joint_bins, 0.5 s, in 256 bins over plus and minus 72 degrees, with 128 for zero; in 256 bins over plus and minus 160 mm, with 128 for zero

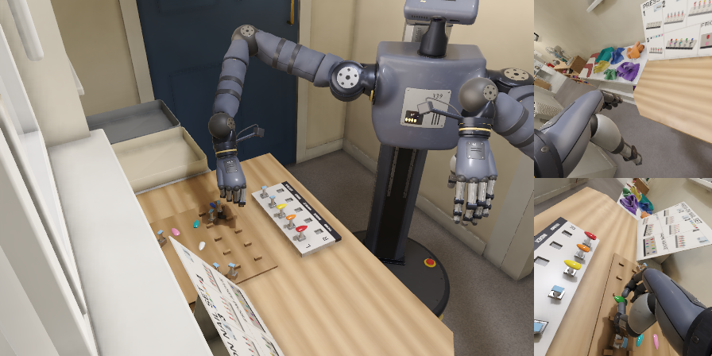R joints 36 111 -62 110 129 -31 -47, 381 -498 82, 1 -1 -100, 90 44 0, 4, tips 18 33 107, 18 58 108, 7 44 64, -10 42 58, -21 41 52. L joints 82 15 -55 105 49 -115 66, 527 24 276, 0 0 -100, -100 0 0, 96, tips 15 12 123, 21 -106 124, 4 -106 125, -13 -107 122, -28 -104 102. Torso joints 630. Base. Camera 1306 -228 873, -79 -16 -59, -18 98 -2

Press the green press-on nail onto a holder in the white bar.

131 141 111 158 125 144 121 0 128 128 128 128 128 128 128 128 128 128 128 128 128 128 128 128 128 128 128 128 128 128 255 128 128 128 128 128 128 128 128 128 128 128 128 128 128 128 128 128 128 128
